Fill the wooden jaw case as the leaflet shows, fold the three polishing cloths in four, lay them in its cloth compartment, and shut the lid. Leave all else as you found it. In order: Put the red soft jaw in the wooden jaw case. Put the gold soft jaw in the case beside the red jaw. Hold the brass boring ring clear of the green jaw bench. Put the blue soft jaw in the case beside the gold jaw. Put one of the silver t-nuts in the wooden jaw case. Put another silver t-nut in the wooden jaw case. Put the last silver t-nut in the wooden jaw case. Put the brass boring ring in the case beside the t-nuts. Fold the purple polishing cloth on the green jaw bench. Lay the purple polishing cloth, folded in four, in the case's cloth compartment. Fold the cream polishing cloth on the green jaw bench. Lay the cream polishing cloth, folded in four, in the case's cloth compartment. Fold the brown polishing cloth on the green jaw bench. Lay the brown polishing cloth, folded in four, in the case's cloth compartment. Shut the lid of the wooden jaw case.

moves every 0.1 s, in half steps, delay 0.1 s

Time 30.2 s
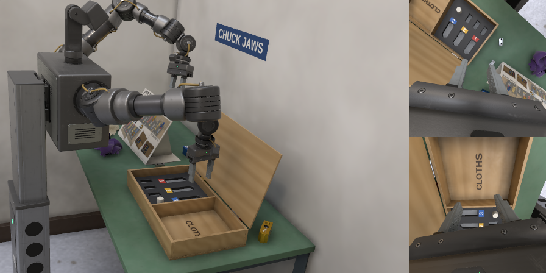C521 R518671584500600500419500441065e510584528 L485624686489594467422512562040e422541718

R529504438500518500500 L513506526474472513500
R529504438498518499500 L512506528474472513500
R530504441498518499500 L510506527474474513500
R530502441498518499500 L511504525474474513500
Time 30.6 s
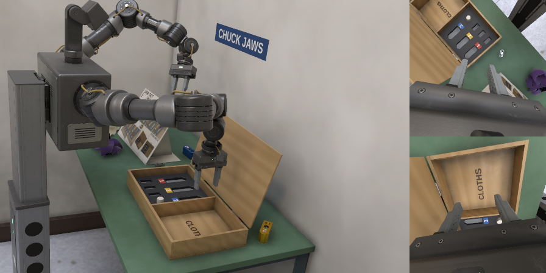C521 R524672572500600500413500451065e505588518 L487625691489586450411514544040e423550731

R530502441500518500500 L513504526474472513500
R532504442500518500500 L514504527474472513500
R533506443498518499500 L513506529475472511500
R537506445498518499500e485508482 L514506527475474511500
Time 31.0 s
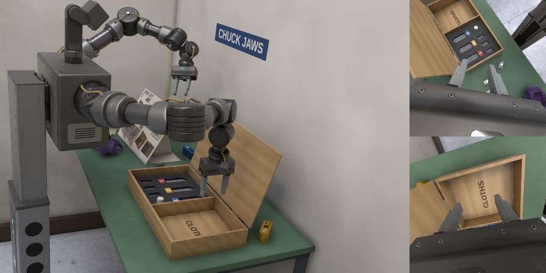C521 R529672561499600500408500461065e500592511 L489626695492576435404512526040e422560742

R540504447498518499500e488502486 L516506528474472513500
R544504449501516498500e490504489 L518506525474472513500
R546506450500516500500e496504495 L526508520474472513500
R547508451498516499500 L532512512474474513500
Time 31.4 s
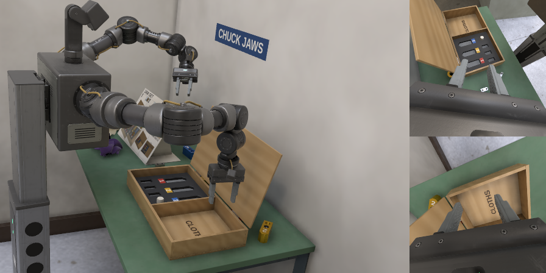C521 R537673552500600500404500472065e498594508 L493627700500564423400507507040e420571752

R549508452498516499500 L542516508474472513500
R549508452498516499500 L549520503474472513500
R548508454500516500500 L553522501476472514500
R548506454499516497500 L557524498474472513500
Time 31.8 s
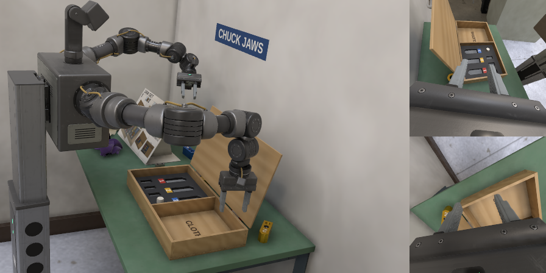C521 R546675543499600500402499482065e498594508 L500630702509551414401498489040e421584757

R548508454499514497500 L558524497474472513500
R546508453498514499500 L558524497474472513500
R542506460500514500500 L557522498474472513500
R538504467500514500500 L556522500475472511500
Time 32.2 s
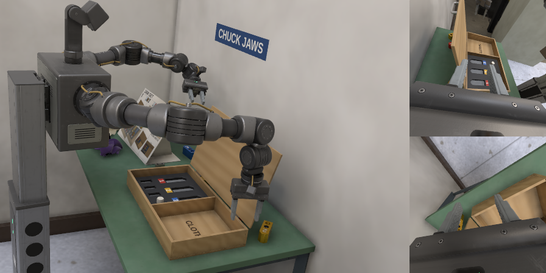C521 R555676534500600500400500491065e500595511 L511635701520538410405487473040e424598757

R531504472500510500500 L551522500478474510500
R523502476498508499500 L544516500482478508500
R517502482 L531512499484484507500
R513502487499504497500 L521508501490490506500
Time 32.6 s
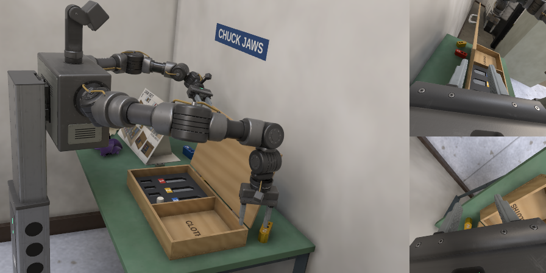C521 R560677529499600500400499498065e503594514 L520638701532527409411476461040e427609756

hold
R502500497500502500500
L500500500
hold
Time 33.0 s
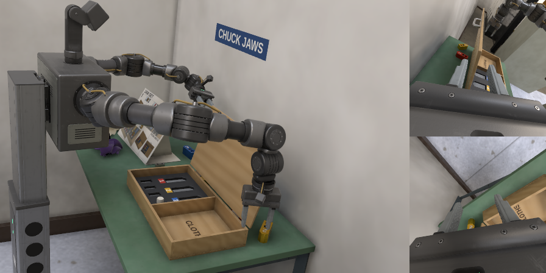C521 R562677528500600500400500500065e504594515 L522639701535525410413473459040e428612755

hold
L501502494498500499486
L504502489
L508506479
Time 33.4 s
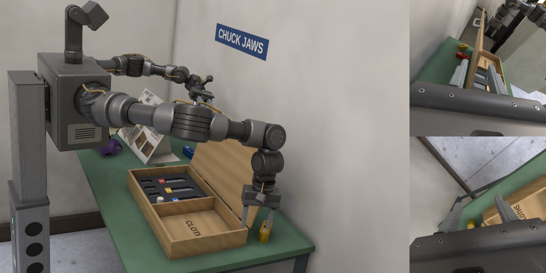C521 R562677528500600500400500500065e504594515 L523639701535525409413473459032e428612755

L512506472501498498500
L514510464
L516510461
L515510462
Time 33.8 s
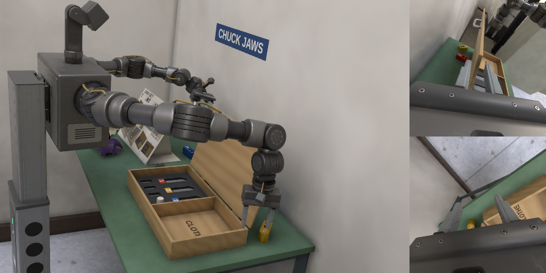C521 R562677528500600500400500500065e504594515 L525641695535525410413473459026e430614754

L515510467
L511508474
L507506483
L503502490
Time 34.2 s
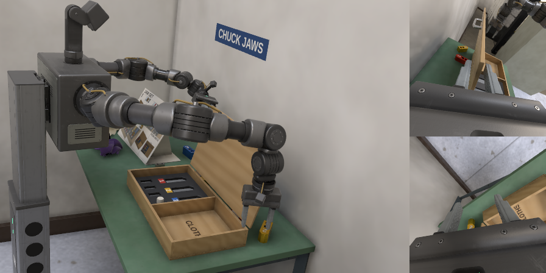C521 R562677528500600500400500500065e504594515 L527643689535525410413473458026e433615750

L501500498
hold
hold
L499500502500500500487
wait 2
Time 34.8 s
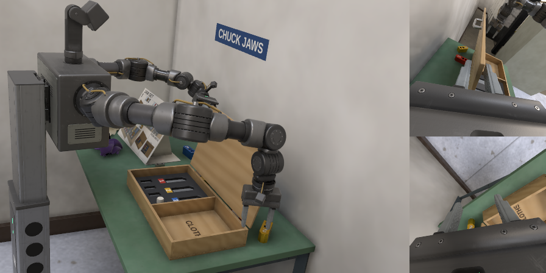C521 R562677528500600500400500500065e504594515 L528643689536525410413473458026e433616750

hold
hold
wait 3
L488496493503502495500
L477492489504502489500
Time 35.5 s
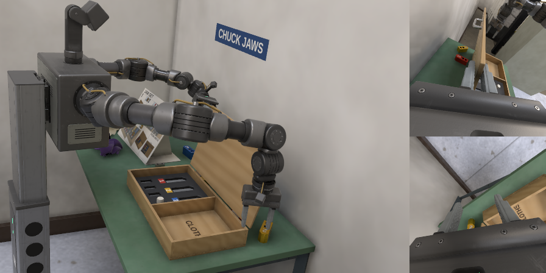C521 R562677528500600500400500500065e504594515 L528643689536525410413473458013e433616750

L465488484507502483500
R497498501 L459488483508500482500
L452490479509500480500
L447492476510500478500
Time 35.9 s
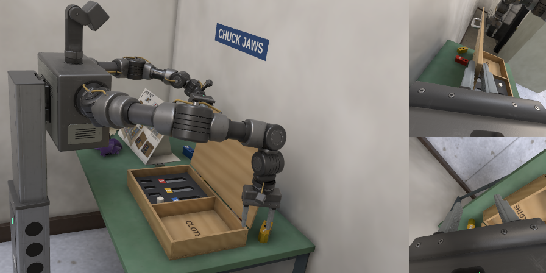C521 R562677528500600500400500500065e504594515 L523642686537525411411483458013e429615754

L444494474511500477500
L441496474512500475500
L439500473512500472500
L437502472513500470500
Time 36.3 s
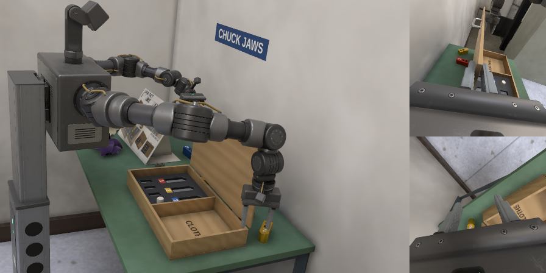C521 R562677528500600500400500500065e504594515 L513640682541526413410499457013e420615761

L436506471515500471500
L437508472513502473500
L438512471513502473500
L442516473511502474500
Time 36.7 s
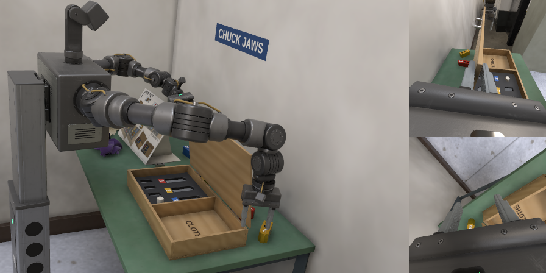C521 R562677528500600500400500500065e504594515 L501641676546525415411520458013e413616766

L445518475511500474500
L449520477511500477500
L454518480510500478500
L460520481509500480500
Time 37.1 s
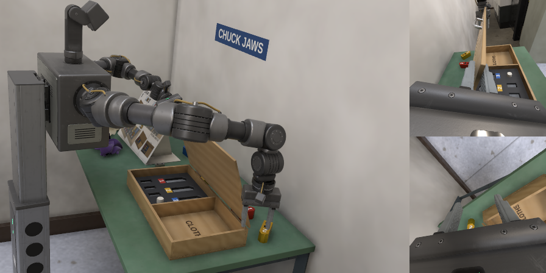C521 R562677528500600500400500500065e504594515 L491644671550524417416537460013e407619769

L465518484507500483500
L473516487506500485500
L482510492
hold
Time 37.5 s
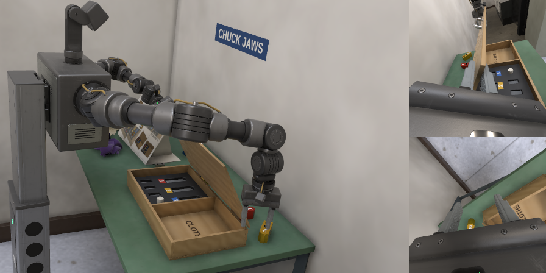C521 R562677528500600500400500500065e504594515 L484648668553522418422550463013e403624770

hold
hold
L495504497502500497500
L485510494505500491500
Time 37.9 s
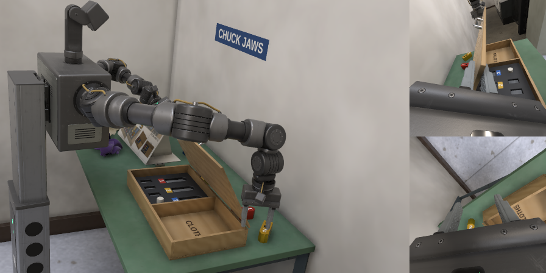C521 R562677528500600500400500500065e504594515 L483648668553522418422550463013e403624770

L474518489508500486500
L469522486509500484500
L465526484508500482500
L464530483509500480500
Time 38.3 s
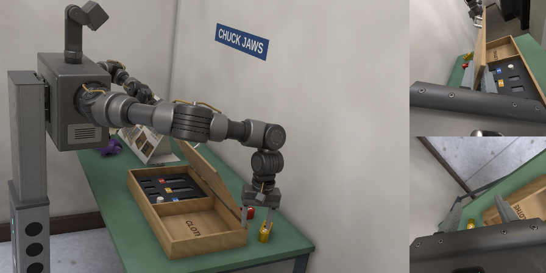C521 R562677528500600500400500500065e504594515 L479652666555522419427559466013e401627771

L465532484509500480500
L467532485509500480500
L472526488507500483500
L478522490505500487500
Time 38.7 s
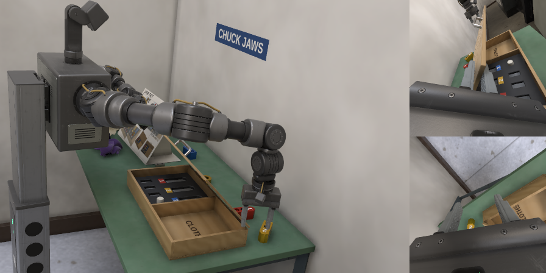C521 R562677528500600500400500500065e504594515 L472658663557519420435570470013e398634770

L489512496
L495506497502500497500
hold
hold
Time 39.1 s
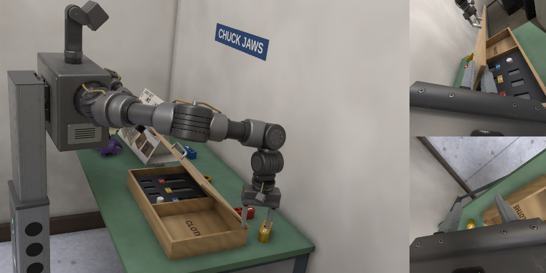C521 R562677528500600500400500500065e504594515 L470660661558518421438573471014e396638770

hold
R503500506500496500500e503490506
R508502514498490499500
R519502527498482499500
R524504538498476499500
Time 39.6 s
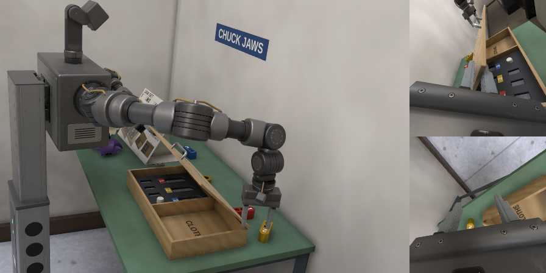C521 R562677529500600500400500497065e505593516 L470660661558518421438573472014e396638770

R533504550498470499500e533502547
R538504557497464498500
R541506561497462498500
R542504562497460498500
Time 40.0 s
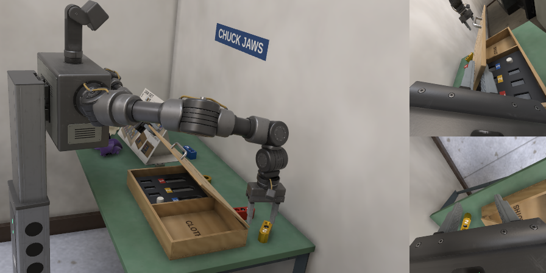C521 R568678537501600498402500479065e510593524 L470660661558518421438573471014e396638770

R544504563497460498500
R542504562497460498500e535508571
R540506563497460498500
R535508562497460498500
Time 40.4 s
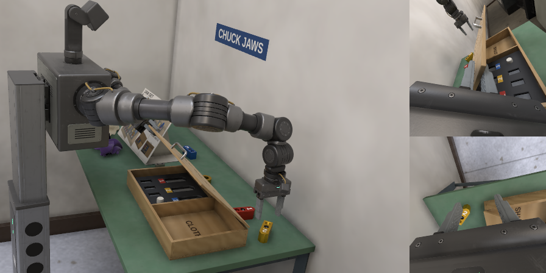C521 R576679548502600496411500455065e517593537 L470660661558518421438573472014e396638770

R528508563497460498500
R518510560497460498500
R505512559498462496500e507506520
R494514557498462496500e501506503
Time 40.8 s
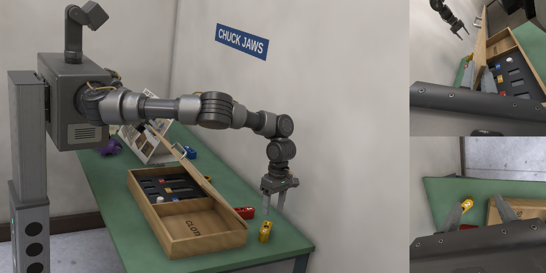C521 R581680560504600495425500433065e521594548 L470660661558518421438573471014e396638770

R488514556499462495500
R486514555499460497500
R485516556499460497500
R485516556499460497500e502512504
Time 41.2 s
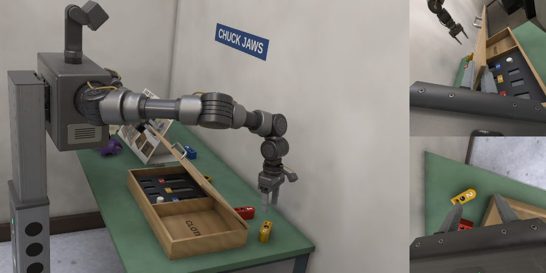C521 R579683570508600495445501417065e521595549 L470660661558518421438573471014e396638770

R485516556500460496500
R484516555500462496500
R485516556498460496500
R484516558498460496500
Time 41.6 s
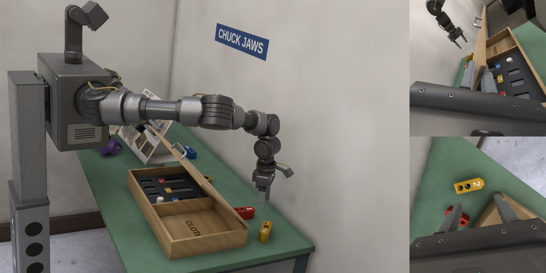C521 R577686581512599497468501405065e521596550 L470660661558518421438573471014e396638770

R484516558499460497500
R484518558499460497500
R483522560499460497500
R481528563499460497500
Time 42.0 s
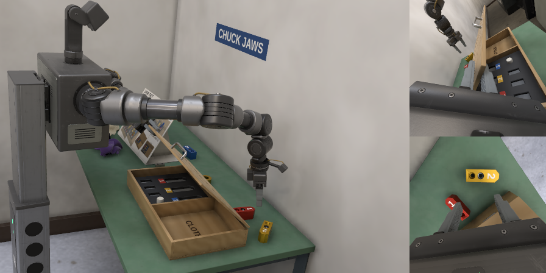C521 R574689592514599499493500400065e522597554 L470660661558518421438573471014e396638770

R477536570500460496500
R476542569500462496500
R475544566501466498500
R477542559501470498500
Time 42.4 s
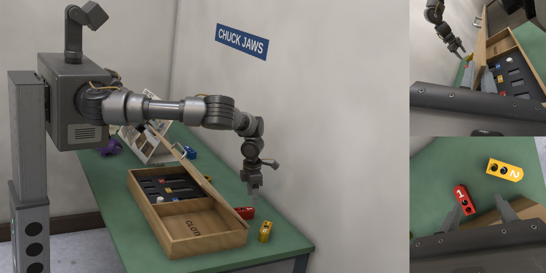C521 R570696604516599503519500402065e524599560 L470660661558518421438573471014e396638770

R483532545501478498500
R487522530501484498500
R495510516
hold
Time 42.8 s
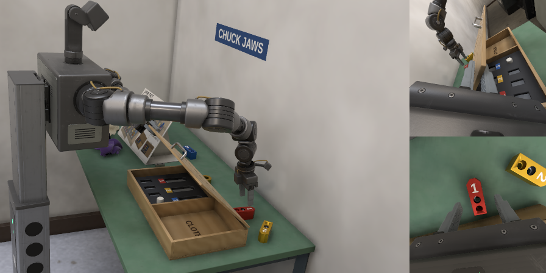C521 R566702613517598505534500406065e525603565 L470660661558518421438573471014e396638770

hold
R500500500
hold
R500504500500500500490
R500508500
R500518500
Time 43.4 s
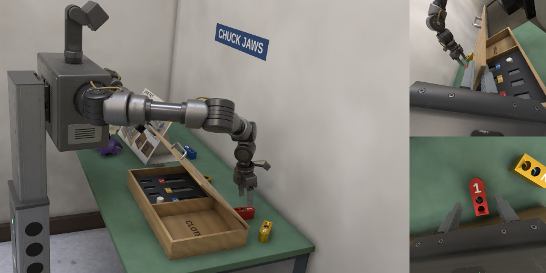C521 R566703614517598506535500406065e525604566 L470660661558518421438573471014e396638770

R500528500500502500500e502524501
R498538499e502534501
R498544499
R499546497500502500500
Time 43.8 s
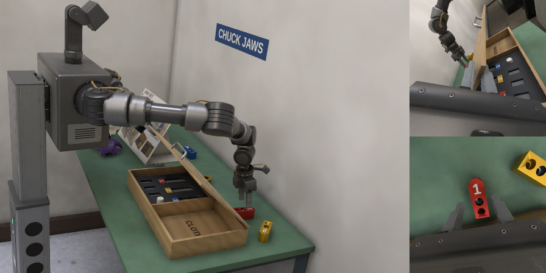C521 R566707614516598506535500406055e525607566 L470660661558518421438573471014e396638770

R500544500
R500536500500502500500
R500526500
R498516499
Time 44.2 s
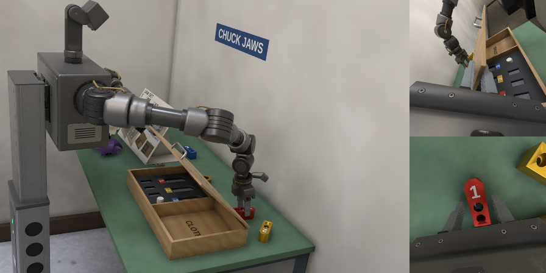C521 R566716614516599506533500406055e525614568 L470660661558518421438573471014e396638770

hold
hold
hold
R502500501500500500460
R502500501500500500460
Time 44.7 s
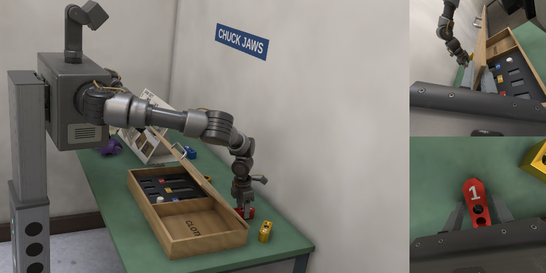C521 R566718614516598506533500406055e525615568 L470660661558518421438573471014e396638770

R500500500500500500460
R500500500500500500460
R500500500500500500463
R500500500
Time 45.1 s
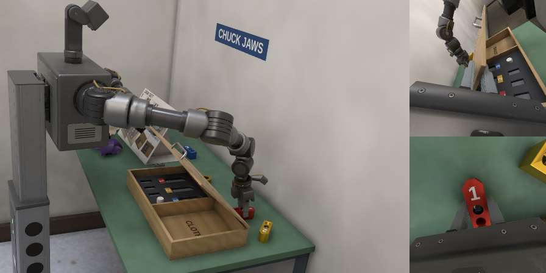C521 R566718614516598506533500406035e525615568 L470660661558518421438573471014e396638770

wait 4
R500492500
R500484500
R502468501
R503456502
R503442502
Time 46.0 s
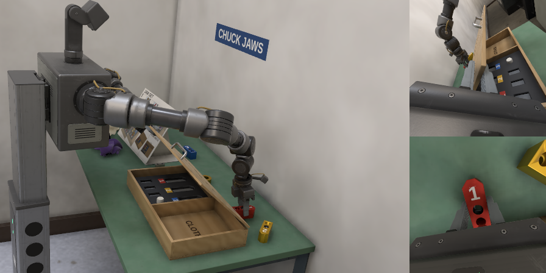C521 R566715613516598506533500406035e525613567 L470660661558518421438573471014e396638770

R504436500500502500500
R506434494
R508438486
R515446467
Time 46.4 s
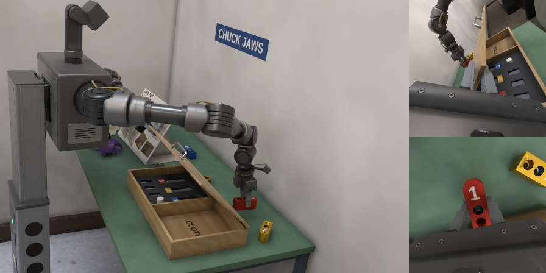C521 R567705613517598506533500406035e525607565 L470660661558518421438573471014e396638770

R519454448500498500500
R527464423e491476448
R530472409e488476442
R537476399500498500500
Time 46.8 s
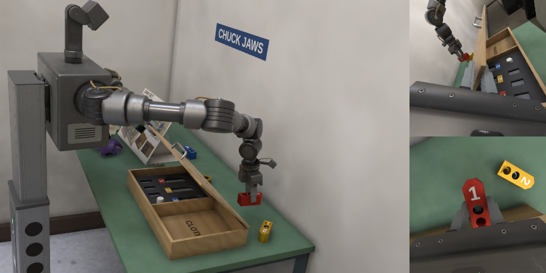C521 R570696605516598506533500406035e524601558 L470660661558518421438573471014e396638770

R536478396
R534478395500498500500e484504440
R534476395e484506444
R531478395500498500500
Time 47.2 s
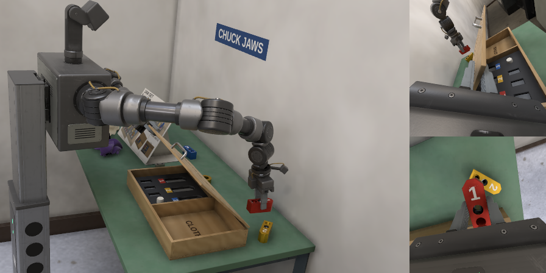C521 R578691583516598506535500406035e520600544 L470660661558518421438573471014e396638770

R526478397
R510480399e480508447
R491482404500498500500e473504435
R468484405
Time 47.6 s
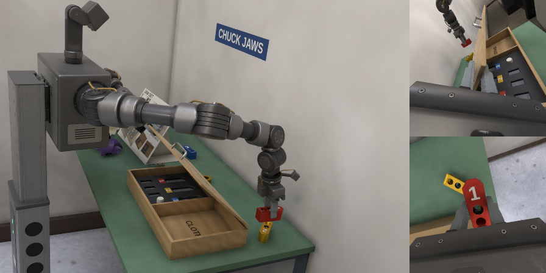C521 R582688567516599507535500407035e518600537 L470660661558518421438573472014e396638770

R451488406500496500500
R440490409
R435490413500496500500
R438492420
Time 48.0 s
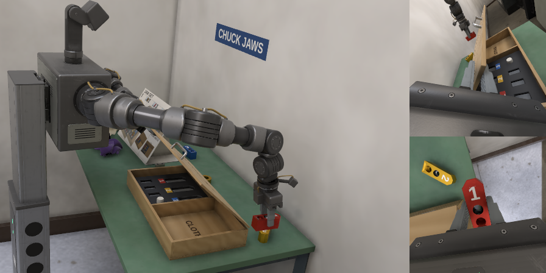C521 R575686549516598507537500407035e509601521 L470660661558518421438573472014e396638770

R447492432
R460494449
R473494468500498500500
R486496485
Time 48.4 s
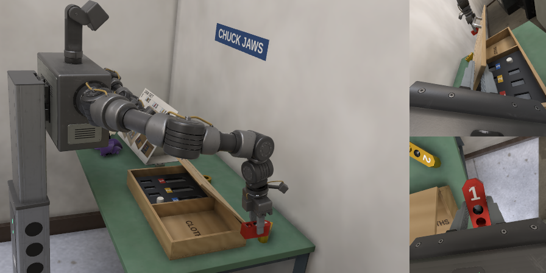C521 R564685536516598507538500408035e499603508 L470660661558518421438573472014e396638770

hold
hold
R500498500
hold
L504494505496500502500
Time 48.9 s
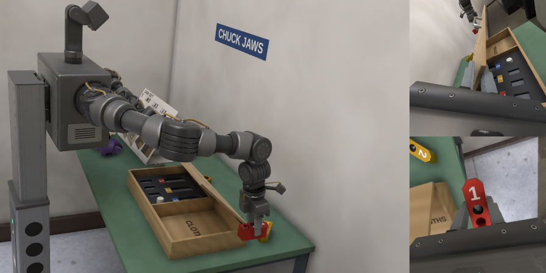C521 R563685533516598507539500408035e497604506 L470660661558518421438573471014e396638770

L512486507494500506500e510480503
L521476512491500511500
L527472513491500516500
L530468516492500518500
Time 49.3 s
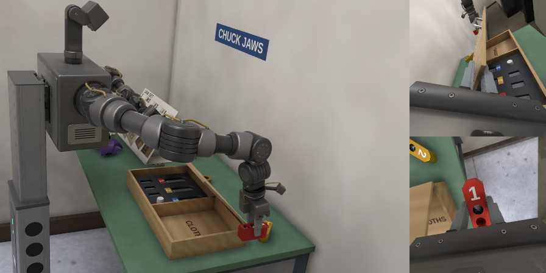C521 R563685533516598507539500408035e497604505 L472657663557518420435569469014e397635770

L535466519491500520500
L541464522490498522500
L542466523489498523500
L546466525488500525500
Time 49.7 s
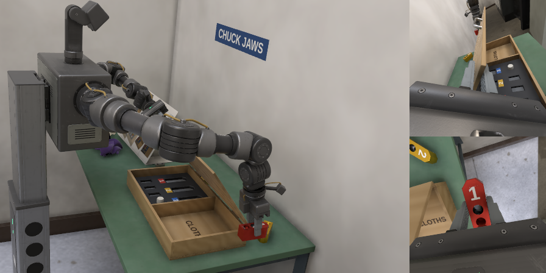C521 R563685533516598507539500408035e497604506 L479651666554521419426558465014e401628771

L552466526487500527500
L555468528487500527500
L559472530485498529500
L561474531485498529500
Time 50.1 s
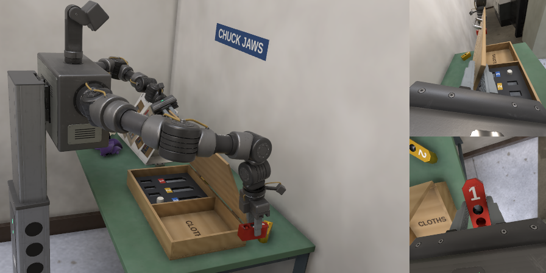C521 R563685533516598507539500408035e497604506 L489645670550523417417541461014e405621770

L563478530485500529500
L563482530487500530500e536476482
L563486530487500530500e538482478
L563490530487498530500e537484477
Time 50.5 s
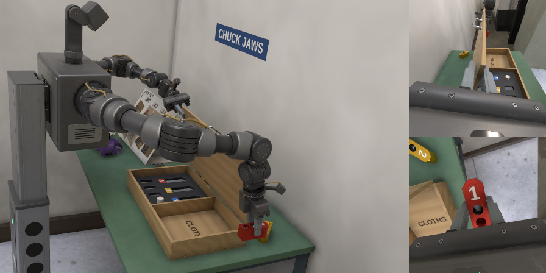C521 R563685533516598507539500408035e497604506 L500641676546525415411521459013e411618767

L563494530487498527500
L560498528487500527500
L557500529488500525500
L555502528488500525500
